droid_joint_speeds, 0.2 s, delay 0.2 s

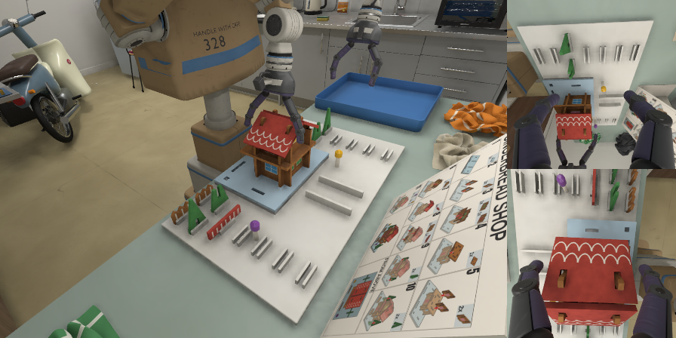R joints 121 4 -122 99 -70 25 -2, 380 -170 182, 0 -22 -98, -100 0 0, 126, tips 0 -81 142, 0 81 142. L joints 117 24 -115 87 -57 33 -20, 452 141 230, 0 -34 -94, 100 0 -1, 100, tips 0 59 146, 0 -58 146. Torso joints 514. Base. Camera 736 -660 528, -52 60 -61, 78 62 -7

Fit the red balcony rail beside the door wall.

[0.19, 0.07, 0.08, -0.02, -0.12, 0.20, -0.05, 0.00, 0.000, 0.007, 0.004, 0.000, 0.000, 0.000, 0.00, 0.00, 0.00, 0.00, 0.00, 0.00, 0.00, 0.21, 0.000, 0.000, 0.000, 0.000, 0.000, 0.000, 0.000, 0.000, 0.000, 0.00]
